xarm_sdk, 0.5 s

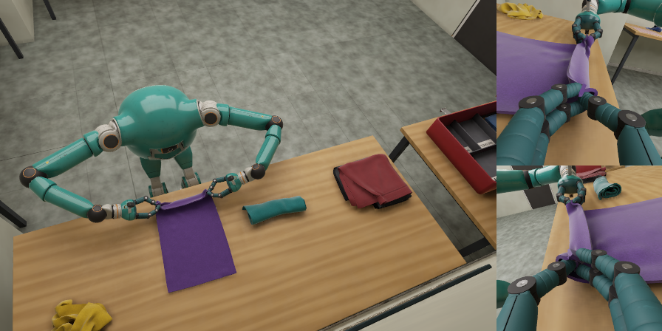R 440 -121 849, 4 95 -32, 98 -9 -15, 0, tips 0 -12 145, 12 4 146, -12 3 148. L 449 123 849, -3 -95 -31, -99 -2 15, 0, tips 0 7 144, 12 -5 146, -12 1 144. Base. Camera 1116 -74 2130, -48 27 -83, 37 92 8
right.set_servo_cartesian([440.5, -121.3, 848.7, -155.3, -69.0, 61.5])
right.set_gripper_position(0)
right.move_thumb(0.0, -12.5, 145.2)
right.move_index(11.5, 4.2, 146.1)
right.move_middle(-11.5, 2.7, 147.6)
left.set_servo_cartesian([449.3, 122.8, 849.0, 154.5, -70.0, -65.0])
left.set_gripper_position(0)
left.move_thumb(0.0, 6.9, 144.4)
left.move_index(11.5, -4.5, 146.5)
left.move_middle(-11.5, 1.0, 144.2)
base.move(0.0, 0.0, 0.0)

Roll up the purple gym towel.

right.set_servo_cartesian([444.8, -121.0, 848.8, -124.0, -54.1, 26.6])
right.move_thumb(0.0, 1.7, 138.7)
right.move_index(11.5, -5.9, 141.3)
right.move_middle(-11.5, -9.8, 141.2)
left.set_servo_cartesian([453.6, 121.7, 849.2, 123.8, -54.6, -30.4])
left.move_thumb(0.0, -3.1, 139.0)
left.move_index(11.5, 5.7, 141.2)
left.move_middle(-11.5, 5.0, 142.1)
